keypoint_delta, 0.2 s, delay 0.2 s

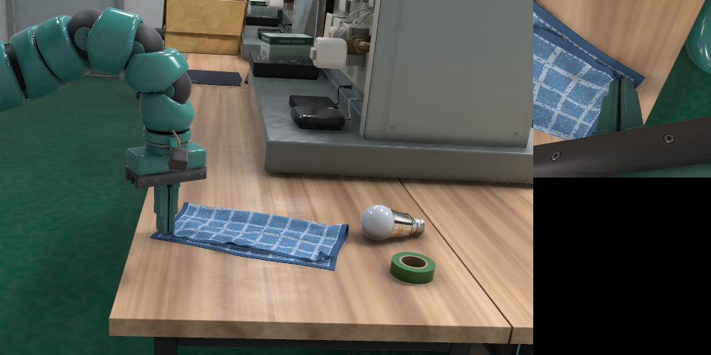R -127 401 883, 0 100 0, -84 0 -54, 1. Camera 421, 2 34 94, 100 -7 0

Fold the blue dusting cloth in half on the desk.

R486499491526501516472501482
